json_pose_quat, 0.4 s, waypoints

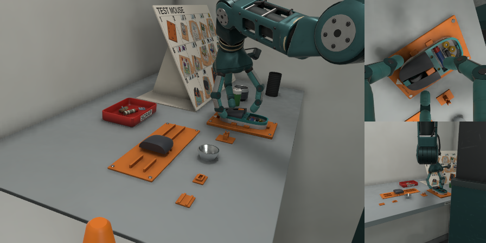R 195 -315 45, -23 11 -97, -5 99 13, 73, tips 0 -47 152, 35 20 152, -40 23 153. Base. Camera 408 441 307, -9 -92 -38, -99 7 8
{"arm": {"position": [0.195, -0.315, 0.045], "rotation": [0.113, 0.030, -0.991, -0.061], "gripper": 0.073, "thumb": [0.000, -0.047, 0.152], "index": [0.035, 0.020, 0.152], "middle": [-0.040, 0.023, 0.153]}, "base": [0.000, 0.000, 0.000]}

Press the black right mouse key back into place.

{"arm": {"position": [0.196, -0.313, 0.045], "gripper": 0.072, "middle": [-0.041, 0.024, 0.152]}}
